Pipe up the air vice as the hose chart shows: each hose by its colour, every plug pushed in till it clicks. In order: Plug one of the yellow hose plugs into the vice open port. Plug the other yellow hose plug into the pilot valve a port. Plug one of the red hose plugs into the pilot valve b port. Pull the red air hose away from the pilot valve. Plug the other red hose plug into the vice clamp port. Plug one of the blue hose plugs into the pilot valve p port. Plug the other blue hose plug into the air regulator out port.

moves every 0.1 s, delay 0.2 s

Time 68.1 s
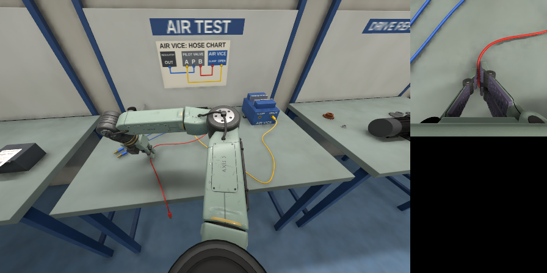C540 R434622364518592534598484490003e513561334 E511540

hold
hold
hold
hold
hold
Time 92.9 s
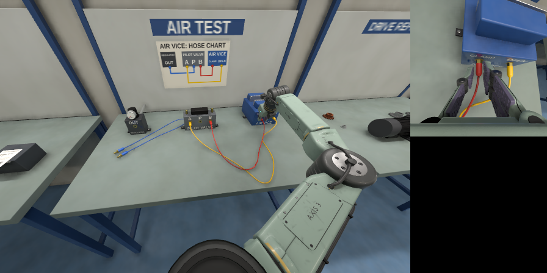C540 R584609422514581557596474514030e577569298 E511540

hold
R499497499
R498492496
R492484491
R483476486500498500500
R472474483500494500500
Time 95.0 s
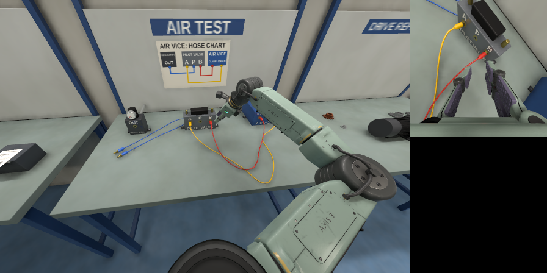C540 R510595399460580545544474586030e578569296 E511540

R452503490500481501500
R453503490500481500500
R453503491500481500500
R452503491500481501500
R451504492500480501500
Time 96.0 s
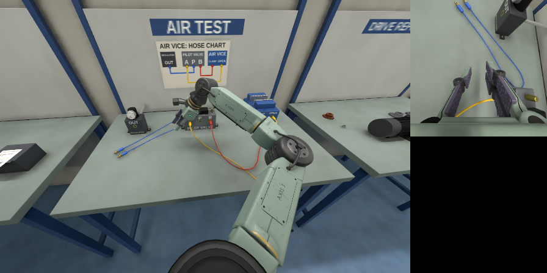C540 R458599389440580507476474594030e554576321 E511540

R451506491500481500500
R450506490500481500500
R450507491500481501500
R451508492500482501500
R451509492500482500500
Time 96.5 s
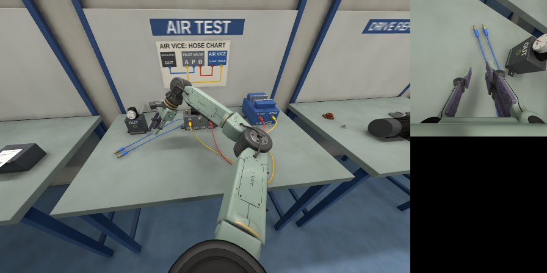C540 R431602384441579484444474579030e529578333 E511540

R450511492500481500500
R452513491500484501500
R457515491501488500500
R467516493501493500500
R480514496500497500500
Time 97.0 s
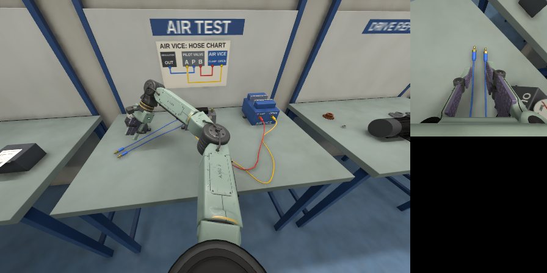C540 R407608380447578467424474559030e498578337 E511540

R492510499
R498504500
hold
hold
hold
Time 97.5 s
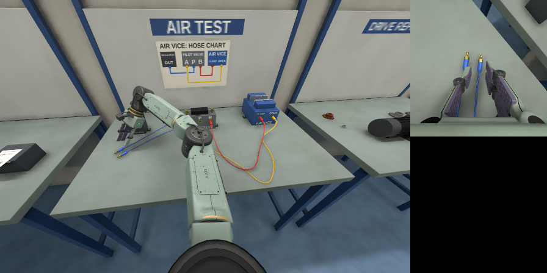C540 R400613379449578464421474555030e493580337 E511540

R498503499500502500500
R495507497500504500500
R492513496500506500500
R491516497500508500500
R491517497500506500500
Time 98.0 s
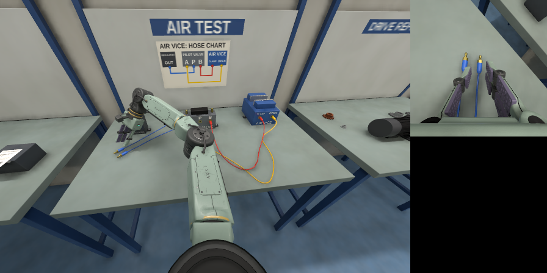C540 R397616378448579467424474560030e495582337 E511540

R493514498
R495510498
R496506499
R498503499
hold
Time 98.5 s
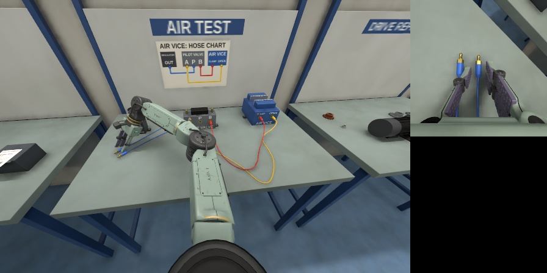C540 R394622376446579470427474563030e495585337 E511540

R500501500500500500470
hold
hold
hold
R500500500
hold
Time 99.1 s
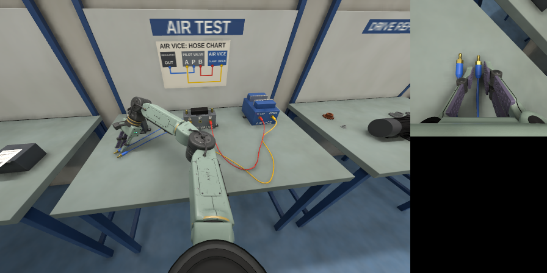C540 R394623376446579470427474563013e495586337 E511540

hold
hold
R500499500
R500494500
R501489501500501500500
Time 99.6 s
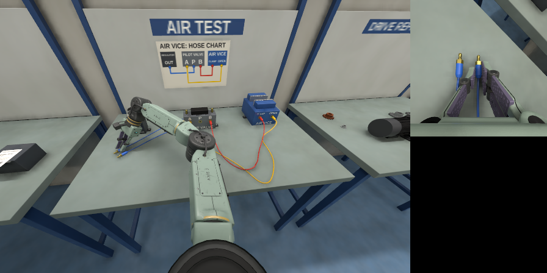C540 R394623376446579470427474563013e495586337 E511540

R505483502500506500500
R508479502500510500500
R510478503500512501500
R510480503500512501500
R508486503500509500500
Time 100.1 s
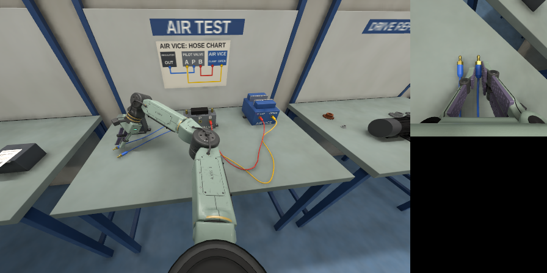C540 R396614377443579476434474571012e503582337 E511540

R505490502500506500500
R502495501
hold
hold
hold
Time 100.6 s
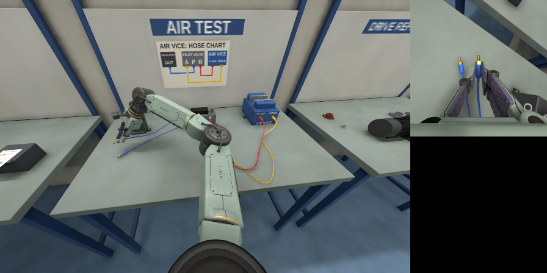C540 R399609378440578483443474578012e508579337 E511540

R503495500500501500500
R507489501500502500500
R515482502500507500500
R521479502500512500500
R526478502500515500500
R528482501499517499500
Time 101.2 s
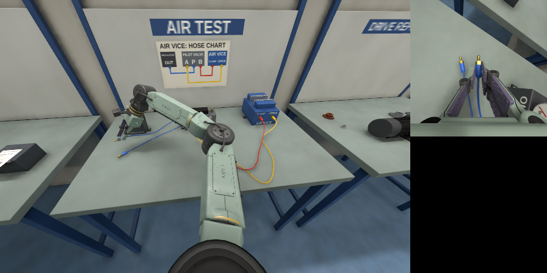C540 R405602379439578490452473584012e516576336 E511540

R529485501500518499500
R530487501500519500500
R531489501500519500500
R532491502499518500500
R532492502499518500500
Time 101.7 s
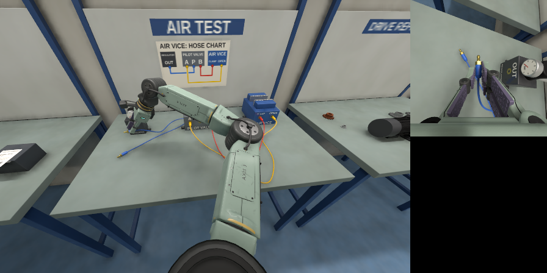C540 R421594379439579511483473595012e535568330 E511540

R531493503500518500500
R531495503500518499500
R533496503500519499500
R533497503500519499500
R532498504500519500500
